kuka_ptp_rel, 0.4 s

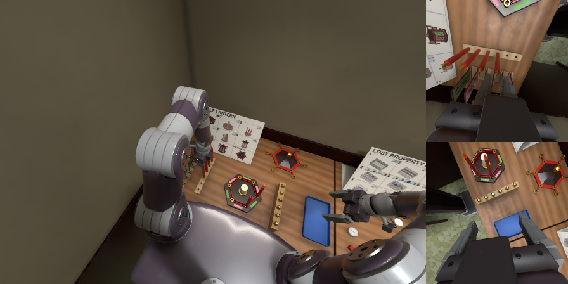R joints 39 8 64 77 30 47 -140, 358 -322 1132, 9 40 -91, 98 -21 0, 92. L joints 8 33 48 88 -25 12 -73, 392 253 1016, 0 9 -100, -100 0 0, 28. Torso joints 950. Base. Camera 9 28 1816, 53 23 -81, 39 -92 0

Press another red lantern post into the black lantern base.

L: PTP_REL {A1 0.10, A2 6.40, A3 4.35, A4 -8.68, A5 -5.09, A6 -1.83, A7 5.08}
